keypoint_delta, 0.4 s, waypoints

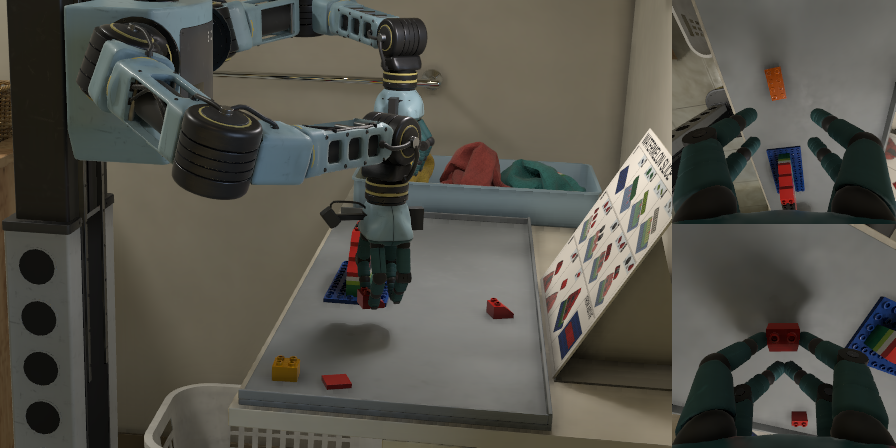R 79 498 1492, 0 100 0, -23 0 97, 27, tips 19 -22 131, 19 21 131, -19 6 130, -19 -6 130. L 118 404 1926, 0 100 0, 95 0 -30, 55, tips 19 35 131, 19 -36 131, -19 -35 131, -19 36 131. Base. Camera 559, 1 26 97, 100 -3 0

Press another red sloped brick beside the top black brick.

R500495500496499517504499484t500529486i500458474m500463471r500536471 L500500500504500499496500502t500500500i500500500m500500499r500500500 B500500500
